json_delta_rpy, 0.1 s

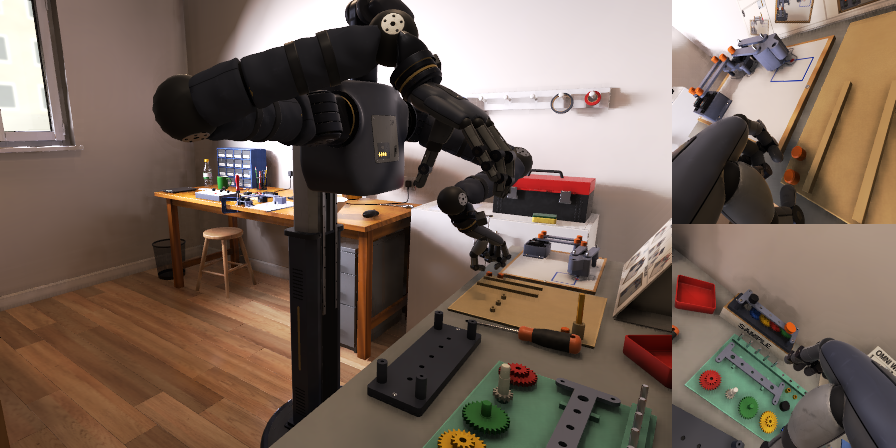R 448 -377 314, 0 0 -100, 100 0 0, 96, tips 15 -12 123, 21 106 124, 4 106 125, -13 107 122, -28 104 102. L 360 139 20, 2 3 -100, -64 -77 -4, 15, tips 17 -26 106, 17 -68 108, 7 -44 74, -10 -40 66, -21 -39 59. Base. Camera 646 -942 388, -57 79 -22, 81 59 0

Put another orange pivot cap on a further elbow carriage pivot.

{"left": {"position": {"x": 0.2, "y": 0.3, "z": -5.2}}}
